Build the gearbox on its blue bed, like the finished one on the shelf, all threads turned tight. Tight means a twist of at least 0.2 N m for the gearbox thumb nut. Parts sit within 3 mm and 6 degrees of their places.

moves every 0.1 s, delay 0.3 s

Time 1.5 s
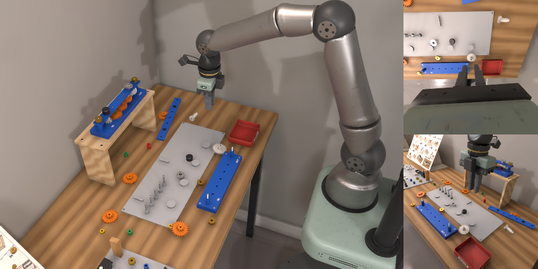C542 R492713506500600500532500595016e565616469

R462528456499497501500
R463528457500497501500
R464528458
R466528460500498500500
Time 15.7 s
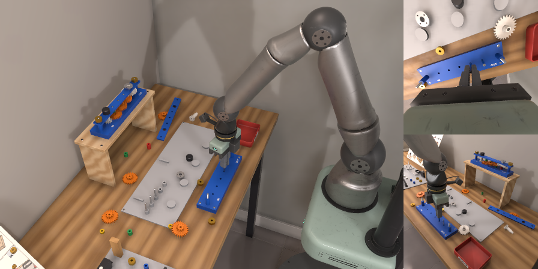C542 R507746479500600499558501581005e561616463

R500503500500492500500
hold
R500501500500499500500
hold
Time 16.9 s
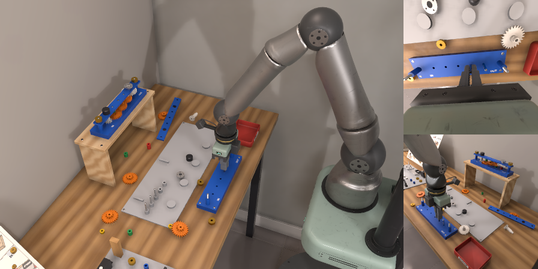C542 R507748479500600500540500592005e560617465

hold
R500503500
R500501500500500499510
R500500500
hold
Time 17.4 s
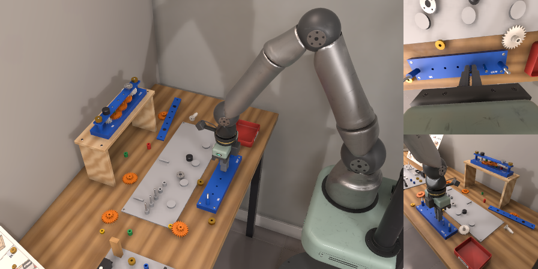C542 R507750479500600500540500592005e559618465

hold
hold
hold
R500493500
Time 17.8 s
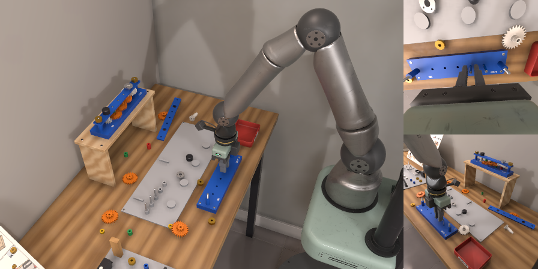C542 R507750479500600500540500592015e558618465

R500484500
R499474499
R495466497
R482465492
R467470486
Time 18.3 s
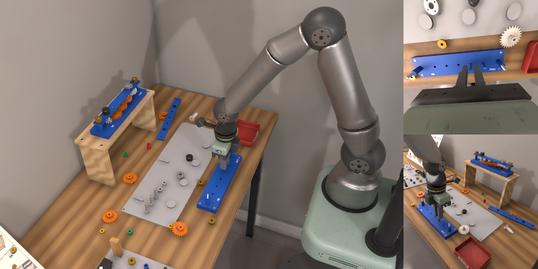C542 R507743478500600500540500592015e563615463

R456484480
R451499477
R449506476
R449508476
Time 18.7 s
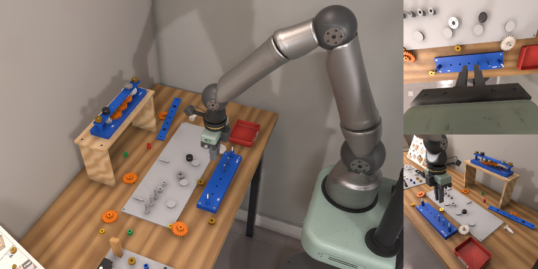C542 R494730473500600500540500592015e563615460

R449507477
R450508477
R453510478
R459513481
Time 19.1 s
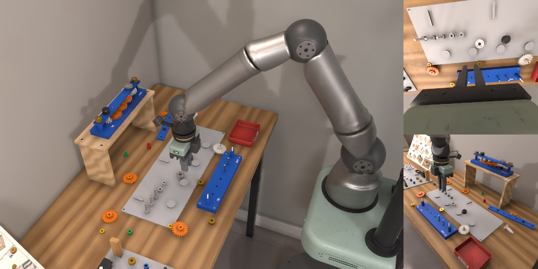C542 R474733463501600500540500592015e550621459

R472515488
R485515494
R494509497
hold
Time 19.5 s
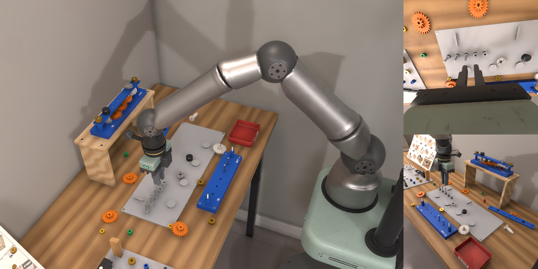C542 R454739454501600500540499592015e532635456

hold
hold
hold
hold
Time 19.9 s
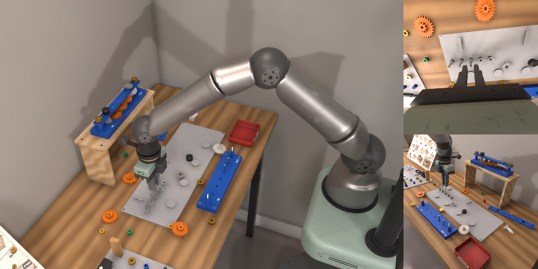C542 R452741453501600500540500592015e530637456

hold
R500504500
R500509500
R500512501
R500513501
R500513500
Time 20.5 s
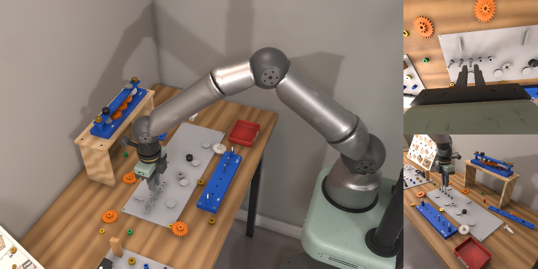C542 R452742453500600500540500592015e530637456

R500512500
R500507500
hold
hold
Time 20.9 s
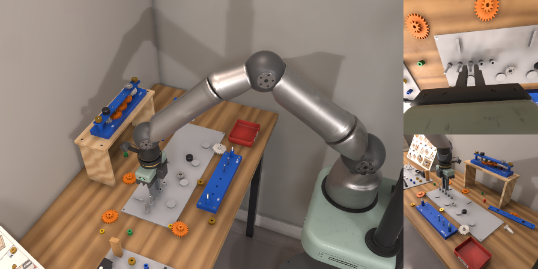C542 R452748454501600500540500592015e528640456

R500500500500500501485
hold
hold
hold
hold
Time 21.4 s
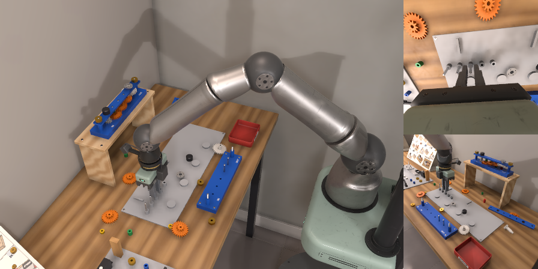C542 R452749454500600500540500592006e527640456

hold
R500492500
R502484501
R514481505500501500500
R529484510500502499500
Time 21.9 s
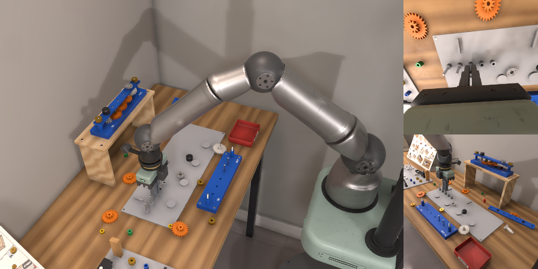C542 R452749454500600500540500592004e528640456

R543489514500503500500
R552495518500504500500
R556497519500504499500
R557499519500504499500
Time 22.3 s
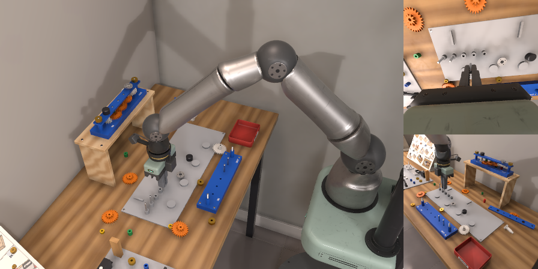C542 R461741457500600500542500591004e534633457

R556499519500504499500
R554501518500504499500
R544507515500503500500
R532511511500502500500
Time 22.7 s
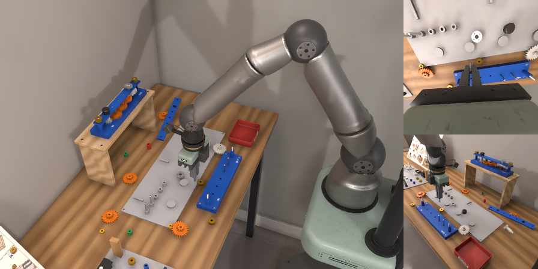C542 R489740466500600500548500588004e554619459

R517511506
R505508502
hold
hold
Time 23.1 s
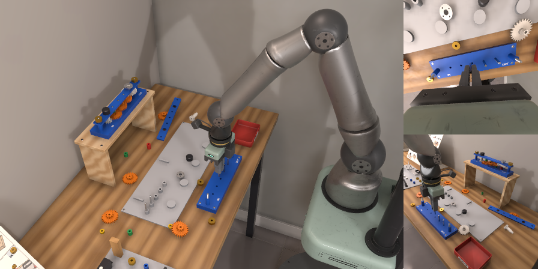C542 R503744471499600500551500586004e561616460

R500500500
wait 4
R500501500499499500500
R500502500499496500500
R500503500499491500500
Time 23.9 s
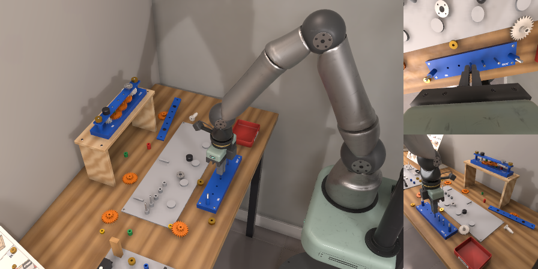C542 R504745471500600500551500586004e560616460

R500503500499487500500
R500503500500485500500
R500503500500486500500
R500502500500491500500
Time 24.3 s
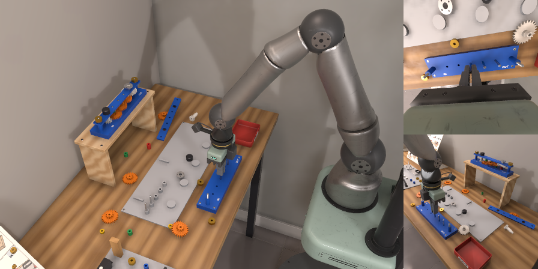C542 R504746471500600499542501591004e559616461

hold
hold
R500503500501501500500
R500505500
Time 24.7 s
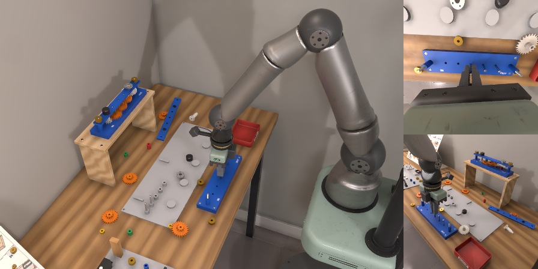C542 R504747471500600499527501596004e559617463

R500507500501500500500
R500508500
R500508500
R500509500
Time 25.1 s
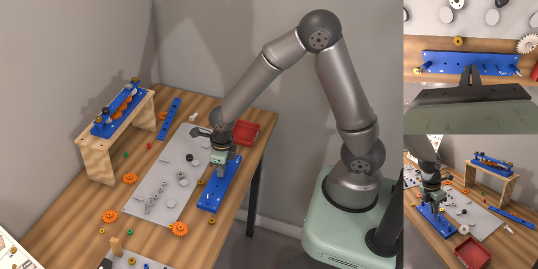C542 R504748471500600500527500596004e558617463

hold
hold
R501503500
R501501500500500500510
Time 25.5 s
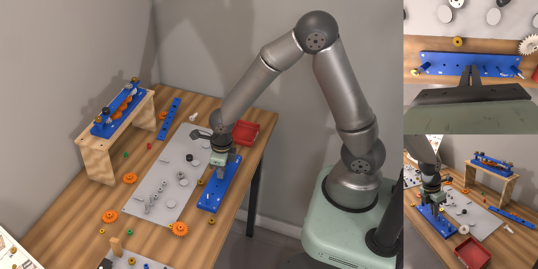C542 R504750471500600500527500596004e557618463

R500500500
hold
hold
hold
R500493500
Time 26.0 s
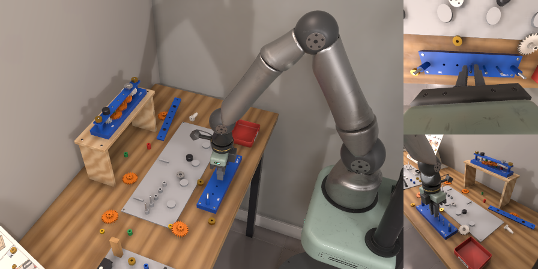C542 R504750471500600500527500596014e557618463

R500484500
R499474499
R495467498
R483465492500502500500
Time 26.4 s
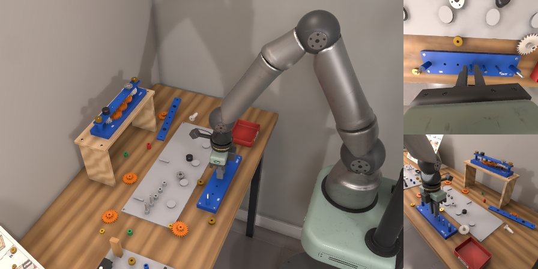C542 R504746471500600500527500596014e559617462

R468469486500503500500
R457484481500504499500e480508500
R451499478500504500500e466516503
R448506478500505500500
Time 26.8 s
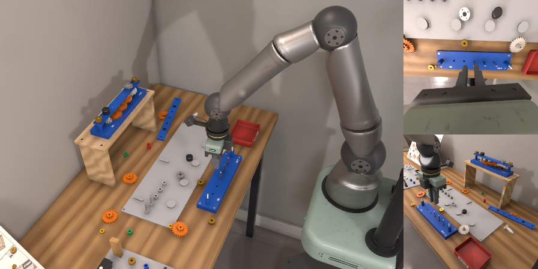C542 R496732467499600500529500596014e564614458

R449507477500505500500
R449508477500504500500
R450508477500504501500
R453510479500504501500
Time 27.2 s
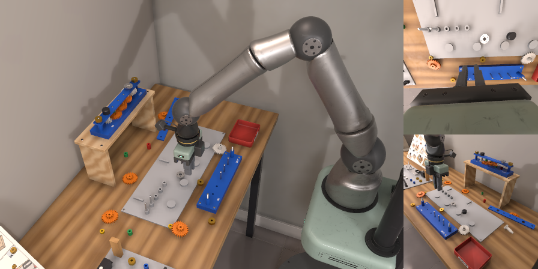C542 R474732458501600500536500593014e548622458

R459513482500504501500
R472515488500503501500
R486514493
R494509498
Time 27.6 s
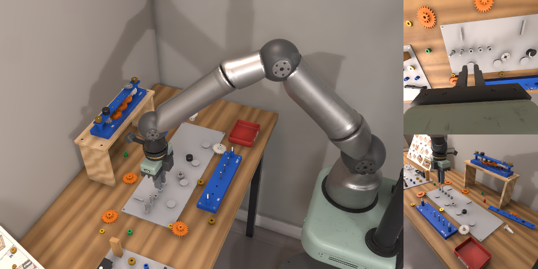C542 R455736449501600500541500591014e535632456

hold
hold
hold
hold
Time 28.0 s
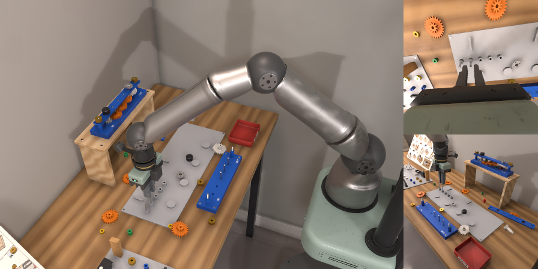C542 R449741447500600500543500590014e528639454

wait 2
R500504500
R500509500
R500512499
R500512500
R500513500
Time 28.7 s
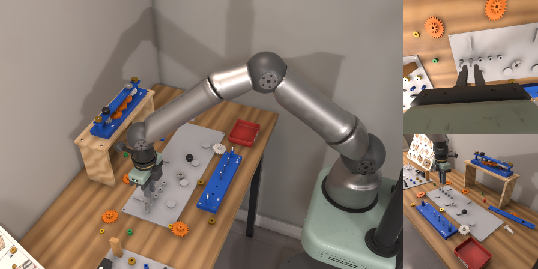C542 R449742447500600500543500590014e528640454

R500512500
R500507500
hold
hold
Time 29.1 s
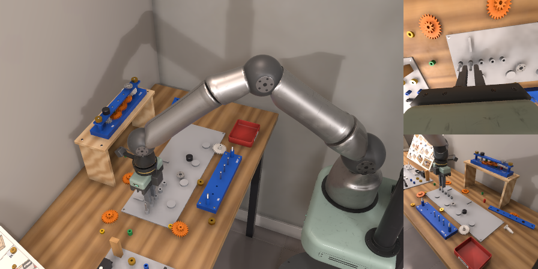C542 R449748447500600500543500590014e526642454

R501501500500500500486
hold
R500500500
hold
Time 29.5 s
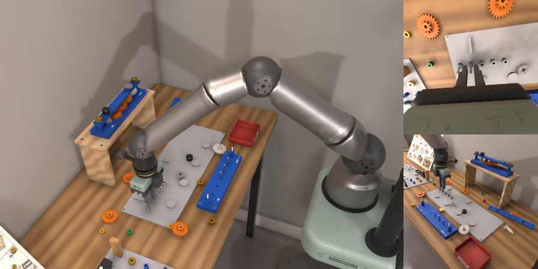C542 R449749447500600500543500590012e526642454

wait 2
R500492500
R502484501
R514481505500501500500
R529484510500502499500
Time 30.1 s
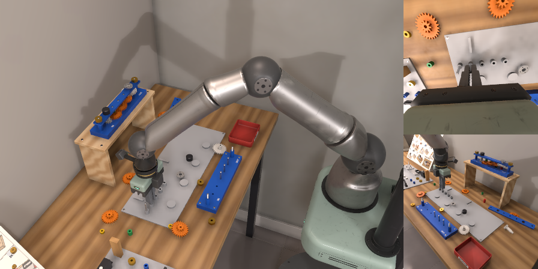C542 R449749447500600500543500590004e526642454

R542489513500502499500
R552495516500503500500
R556497518500503500500
R556498519500503499500
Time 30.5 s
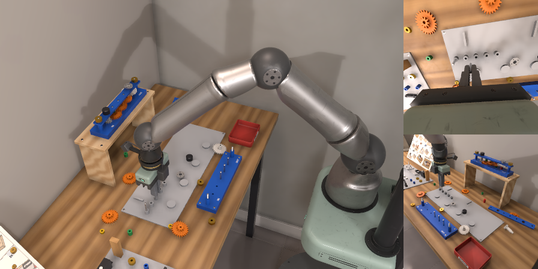C542 R456742449500600500544500590004e532635455

R556499518500503499500
R554501517
R545506514500502500500
R532512511500502499500
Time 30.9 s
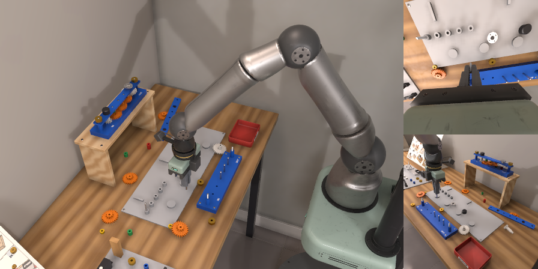C542 R479740456499600500548500588004e548622457

R516511506500501499500
R504508502
R500504500
hold
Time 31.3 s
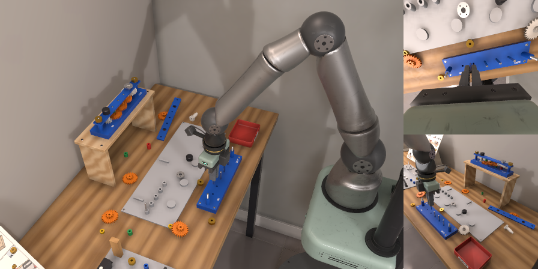C542 R499743462500600500551500586004e559616458

hold
hold
hold
hold
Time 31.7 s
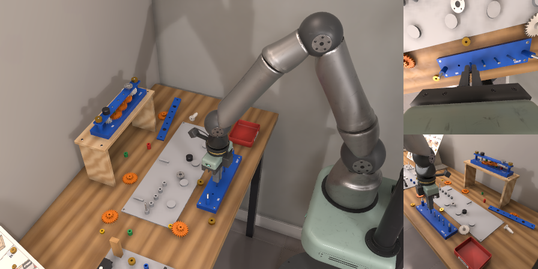C542 R501745463500600500551500586004e558617458

hold
R500501500500498500500
R500502500499496500500
R500503500499492500500
R500503500499487500500
R500503500500485500500
R500503500500486500500
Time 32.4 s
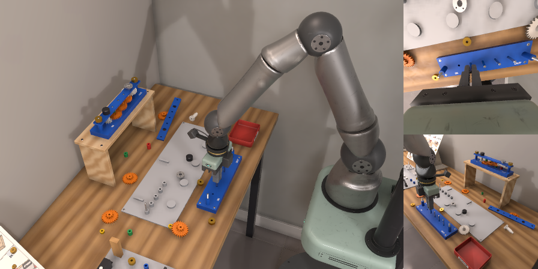C542 R500746463500600499545501589004e557617459

R500503500500492500500
hold
hold
R500503500501500500500
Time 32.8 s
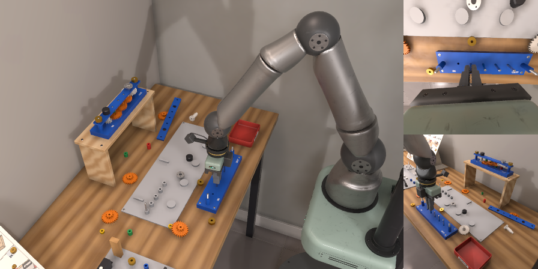C542 R501747463500600499528501596004e557617461

R500505500
R500507500
R500507500
R500508500
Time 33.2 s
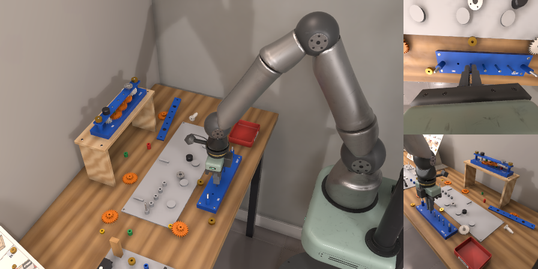C542 R501748463500600500527500596004e556618461

R500509500
hold
hold
R500502500
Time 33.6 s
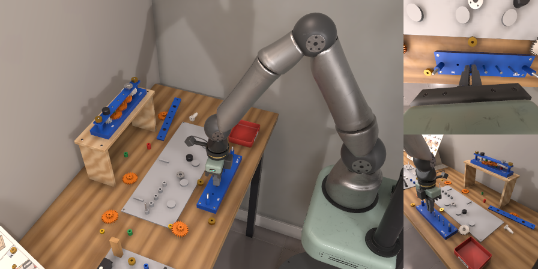C542 R501750463500600500527500596004e555618461

R500501500500500500510
R500500500
hold
hold
hold
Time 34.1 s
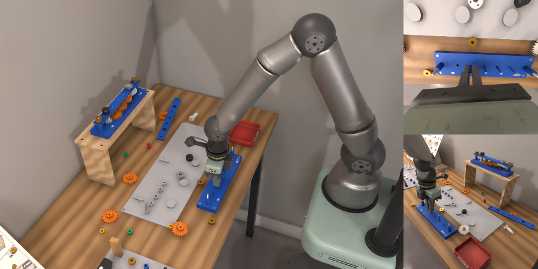C542 R501750463500600500527500596014e555619461

hold
R500493500
R499484500
R494473497
R485466494
R469472486
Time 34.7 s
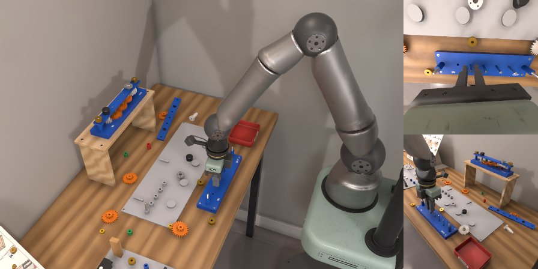C542 R500747463500600500527500596014e556618461

R453483479
R444493476
R443498476
R443500476
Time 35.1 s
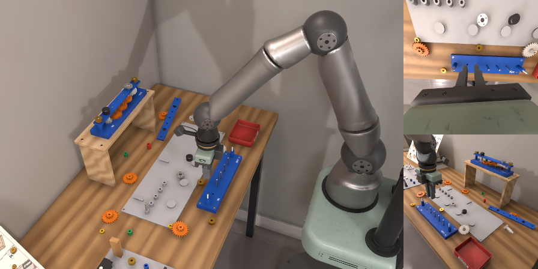C542 R487734457500600500527500596014e556617458

R443501475
R445506476
R451511479
R468516487
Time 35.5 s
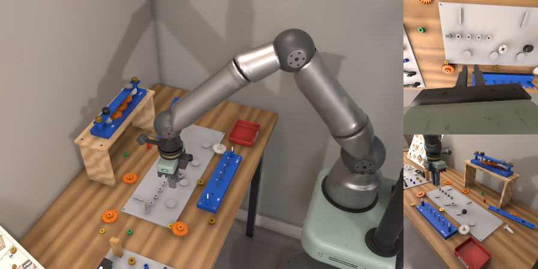C542 R462734446501600500527500596014e539629455

R484518493
R494512498
hold
hold
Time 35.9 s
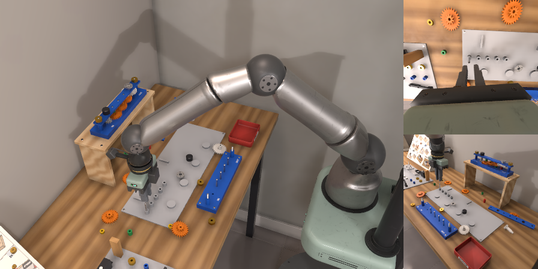C542 R447740440501600500527500596014e526641451

hold
hold
hold
hold
R500504500
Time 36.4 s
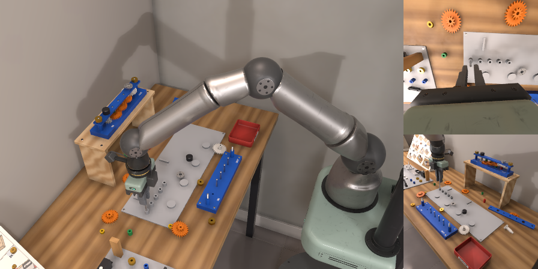C542 R446741440500600500527500596014e526641451

R500509500
R500512500
R500513500
R500513500
R500512500
R500507500
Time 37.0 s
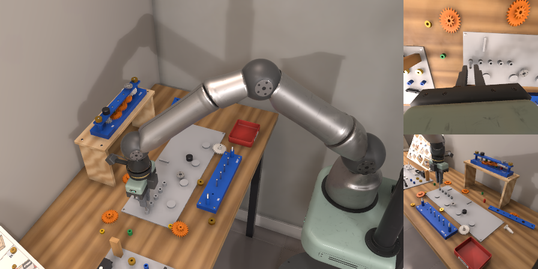C542 R446744440500600500527500596014e525643451

hold
hold
R500500500500500500486
Re500501503
